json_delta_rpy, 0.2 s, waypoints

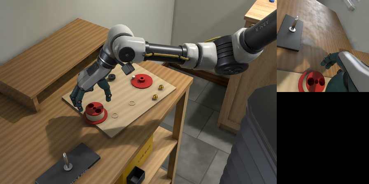R 486 -369 891, 0 0 -100, 96 28 0, 77, tips 15 1 125, 24 92 125, 6 93 125, -10 40 66, -21 39 60. Camera 433 301 1548, -9 -73 -68, -99 12 1

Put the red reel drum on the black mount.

{"arm": {"position": {"x": 0.4, "y": -0.3, "z": -0.1}, "rotation": {"roll": 0.0, "pitch": 0.0, "yaw": 0.4}, "thumb": {"thumb_x": 0.1, "thumb_y": 0.1, "thumb_z": 0.0}, "index": {"index_x": -0.3, "index_y": -0.7, "index_z": 0.7}, "middle": {"middle_x": 0.0, "middle_y": 0.1, "middle_z": 0.0}, "ring": {"ring_x": 0.0, "ring_y": 0.0, "ring_z": 0.1}, "little": {"little_x": 0.2, "little_y": 0.0, "little_z": 0.1}}}
